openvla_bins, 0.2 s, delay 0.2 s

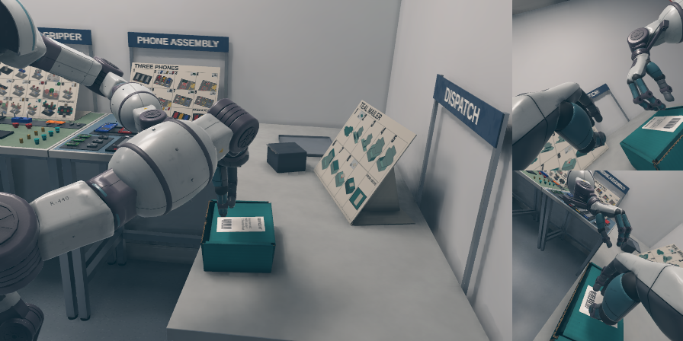R -75 78 1092, -4 93 35, 2 -35 94, 28, tips 22 35 153, 30 82 155, 6 83 154. L -83 -34 1269, 69 72 -8, -59 63 51, 22, tips 21 -37 153, 30 -79 154, 5 -79 155. Base. Camera 1447, 4 -93 -36

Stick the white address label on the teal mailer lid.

126 126 95 128 128 128 61 128 128 128 128 128 128 128 128 128 128 128 128 128 128 128 48 128 128 128 128 128 128 128 128 128 128 128 128
